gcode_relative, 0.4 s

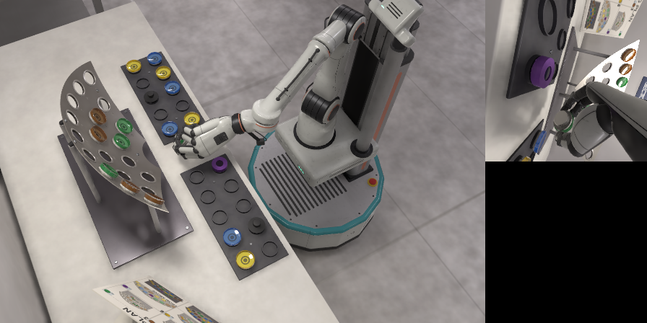R 604 -13 929, 42 -80 -42, 88 47 -1, 32, tips 21 39 176, 34 105 179, 8 80 173, -14 61 79, -31 59 72. Base. Camera 887 903 2254, -26 -47 -84, -88 48 0

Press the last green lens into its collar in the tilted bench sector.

G91 G1 X3.6 Y-5.7 Z-15.3 A6.8 B6.3 C0.3 S17.3
